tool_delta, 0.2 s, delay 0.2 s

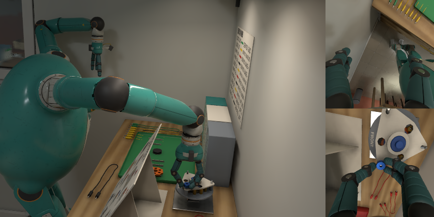R 118 589 1019, 0 100 0, 100 0 6, 16, tips 0 -16 146, 12 17 147, -12 16 146. L -315 393 1760, 0 100 0, 34 0 -94, 126, tips 0 75 145, 12 -74 147, -12 -74 147. Base. Camera 691, 2 31 95, 100 -7 0

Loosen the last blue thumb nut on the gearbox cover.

R502501500499500601507t500495500i500503500m500504500 L500500500 B500500500
